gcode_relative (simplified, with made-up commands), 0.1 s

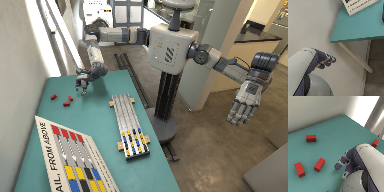R 590 -327 72, 42 -7 -90, -18 -98 0, 31, tips 15 15 124, 15 79 125, 6 43 74, -10 41 66, -21 39 60. L 406 464 241, 0 0 -100, -100 0 0, 96, tips 15 12 123, 21 -106 124, 4 -106 125, -13 -107 122, -28 -104 102. Base. Camera 973 347 663, -66 -37 -66, -54 84 7

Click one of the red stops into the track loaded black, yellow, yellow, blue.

T1 G91 G1 X0.0 Y-9.8 Z-0.3 A0.0 B-0.4 C-1.2 S31.0
